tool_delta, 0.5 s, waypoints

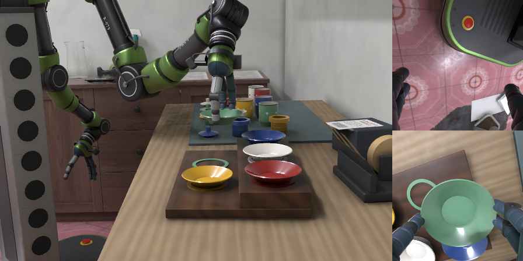R 53 212 1053, -1 100 1, 29 0 96, 89, tips 0 -53 146, 12 53 146, -12 52 147. L -509 630 1858, -15 95 -26, -55 -30 -78, 126, tips 0 75 145, 12 -74 147, -12 -74 147. Base. Camera 1114, -1 23 97, 100 3 0

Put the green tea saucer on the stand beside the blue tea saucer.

R507419543500500526485t500516500i500486500m500488500 L500500500 B500500500
